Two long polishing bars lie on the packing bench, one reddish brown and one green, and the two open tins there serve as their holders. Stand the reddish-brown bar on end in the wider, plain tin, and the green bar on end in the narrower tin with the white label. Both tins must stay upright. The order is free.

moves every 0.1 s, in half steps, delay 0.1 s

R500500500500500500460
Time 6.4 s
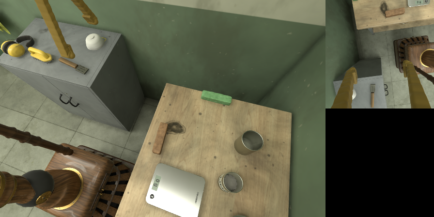C564 R422601367500600500468500405140

R505506492503504501460
R515514477505512502460
R526526458510520505500
R539540440514526508500
R545546429514530508460
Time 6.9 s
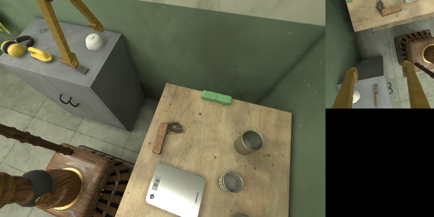C564 R426605360496600506457504410132

R545546427513530506460
R542546430512528504460
R542548432511528502460
R543548430510528503465
R543552430510526505500
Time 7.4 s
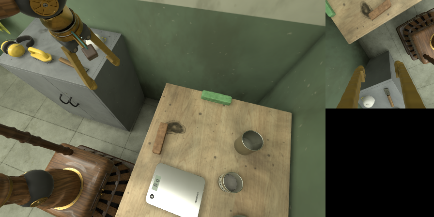C564 R439619341493597522434512426088

R544556431510524505500
R544558431508526503500
R543560430508528503500
R543560430510526505500
R543558430508526505500
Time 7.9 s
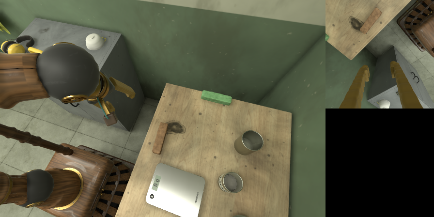C564 R451634322493593536417515447066

R543560430508528505500
R545566433510530505500
R545570433511530506500
R542568432511532506500
R543568434511534506500
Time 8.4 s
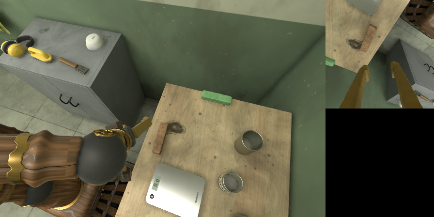C564 R464652303498587550404513473066

R541568441511534506500
R536568454512532508500
R530564462512532508500
R524558474512534508500
R521552483511534506500
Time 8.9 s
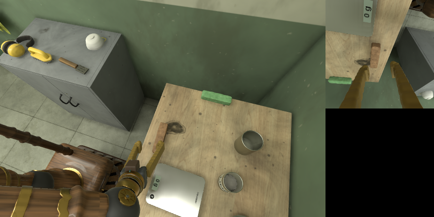C564 R474670289508579561400506506066

R514542492510528505500
R508530499508522505500
R503516501503514503500
hold
hold
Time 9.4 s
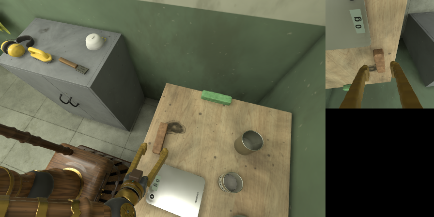C564 R476679288518574565404500526066

R501522508
R504548516
R505562519
R505562519500500500483
R504552516
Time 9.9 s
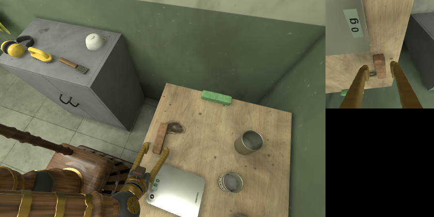C564 R477689291517574565404500526066

R504536509
R501518504
hold
hold
R502500499500500500460
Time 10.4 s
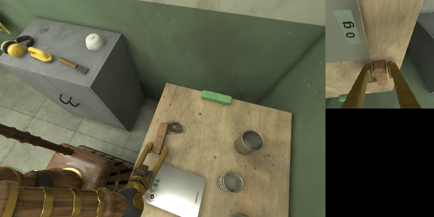C564 R478696293517574565404500526049

R500500500500500500460
R500500500500500500460
R500500500500500500461
hold
hold
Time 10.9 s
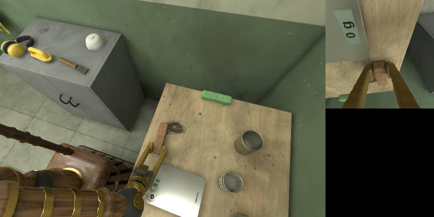C564 R478696293517574565404500526038

R500498500
R500488500493500503500
R501478502482500505500
R501472504476500505500
R502470506477500507500
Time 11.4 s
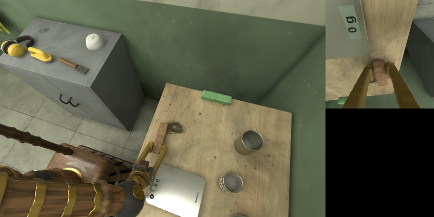C564 R478694293515580557403500526038

R505468507479500506500
R503470507479500506500
R501472508479500506500
R502474510479500506500
R503474514479500506500
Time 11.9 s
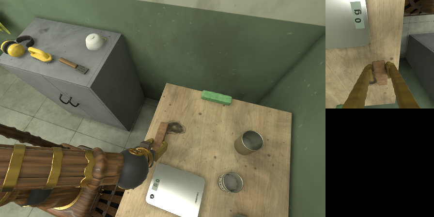C564 R479687295511591539403500526038

R504472516477500507500
R503470518475500508500
R504464520473500508500
R505450524471500509500
R506436526469500510500
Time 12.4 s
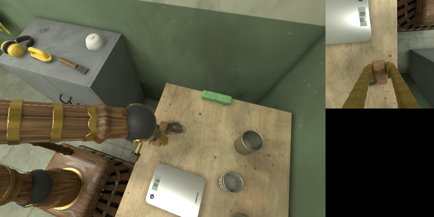C564 R480677300503599511403500526038

R506430526471500509500
R509434522478502509500
R505460513487502505500
R502486506
hold
